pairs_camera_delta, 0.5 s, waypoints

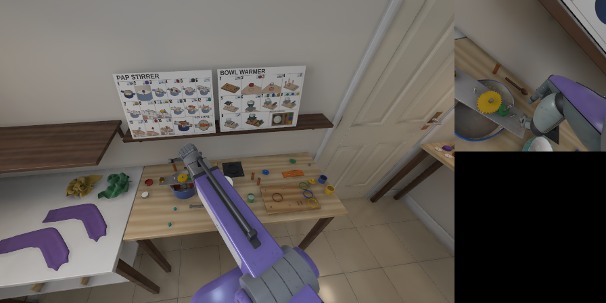R -185 83 945, 2 75 66, -10 -66 75, 10, tips 15 27 122, 15 68 123, 6 36 87, -8 31 78, -18 32 70. Base. Camera 892, 0 -73 -69

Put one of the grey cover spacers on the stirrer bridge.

position x=+120 y=-17 z=+40 rotation rx=-0.1 ry=-0.4 rz=-0.4 thumb thumb_x=+0 thumb_y=+1 thumb_z=+0 index index_x=+0 index_y=+1 index_z=+0 middle middle_x=+0 middle_y=+0 middle_z=+0 ring ring_x=+0 ring_y=+0 ring_z=-1 little little_x=+0 little_y=+0 little_z=+1 | base forward=+1 left=+0 turn_left=+0.0
